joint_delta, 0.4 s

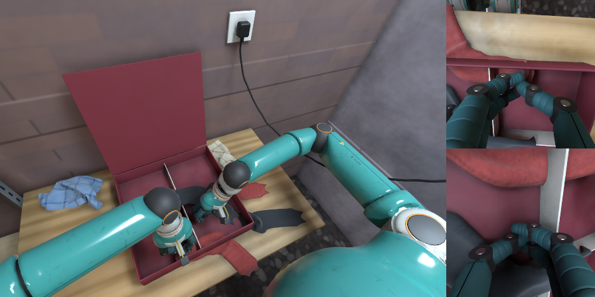R joints 115 36 -77 109 77 -65 10, 424 126 759, 7 41 -91, -2 91 41, 0, tips 0 5 141, 12 -4 141, -12 -3 143. L joints 127 94 -87 142 108 -78 -16, 338 217 820, -8 -6 -99, -2 100 -6, 0, tips 0 2 143, 12 -3 146, -12 -6 147. Torso joints 307. Base. Camera 149 236 1447, 56 -34 -75, -43 -90 8

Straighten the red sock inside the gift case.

R496497494498493500501500t500491505i500506505m500505503 L469493486488464518489500t500474482i500524485m500526484 B500500500
